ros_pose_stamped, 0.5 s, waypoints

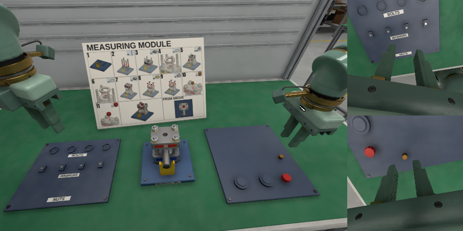R 469 -321 92, 0 0 -100, 100 8 0, 25. L 441 276 175, 0 -1 -100, -34 -94 0, 30. Base. Camera 184 0 431, 75 0 -67, 0 -100 0
right_pose: {position: {x: 0.4690, y: -0.3210, z: 0.0924}, orientation: {x: -0.678, y: -0.735, z: 0.002, w: 0.001}}
right_gripper: {position: 0.0250}
left_pose: {position: {x: 0.4409, y: 0.2761, z: 0.1749}, orientation: {x: 0.985, y: -0.173, z: 0.002, w: 0.003}}
left_gripper: {position: 0.0298}
base: {forward: 0.0000, left: 0.0000, turn_left: 0.000}

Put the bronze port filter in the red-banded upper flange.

right_pose: {position: {x: 0.4678, y: -0.3327, z: 0.0321}, orientation: {x: -0.678, y: -0.735, z: 0.001, w: 0.001}}
base: {forward: -0.0001, left: 0.0000, turn_left: 0.000}
